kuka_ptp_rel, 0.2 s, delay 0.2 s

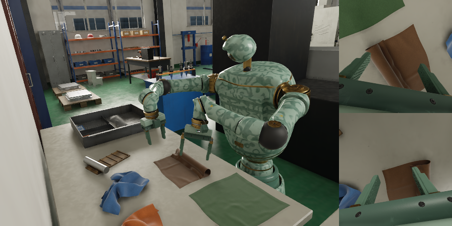R joints 106 27 -89 80 -124 118 104, 573 -146 106, -10 0 -99, -99 0 10, 68. L joints 94 24 -79 110 112 -126 -4, 511 69 94, 27 5 -96, 74 -65 18, 100. Torso joints 214. Base. Camera 1013 736 570, -48 -81 -32, -85 53 -7

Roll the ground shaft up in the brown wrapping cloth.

R: PTP_REL {A1 0.20, A2 0.19, A3 -0.15, A4 -0.32, A5 -0.46, A6 -0.58, A7 -0.29}
L: PTP_REL {A1 -0.80, A2 -0.74, A3 -1.00, A4 3.06, A5 -4.75, A6 -0.96, A7 -1.41}
